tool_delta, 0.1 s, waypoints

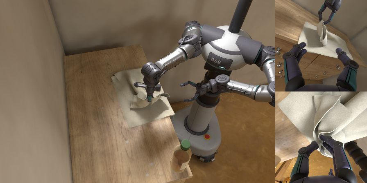R 56 830 615, 0 100 0, 12 0 99, 0, tips 0 -4 96, 8 2 96, -8 3 97. L 213 830 652, -96 24 -11, -21 -42 88, 60, tips 0 36 96, 8 -35 97, -8 -35 97. Camera 1790, 0 78 62, 100 0 0

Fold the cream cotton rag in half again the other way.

R499499502500500499500t500528476i500479486m500477483 L498495500500500501501t500500500i500500500m500500500
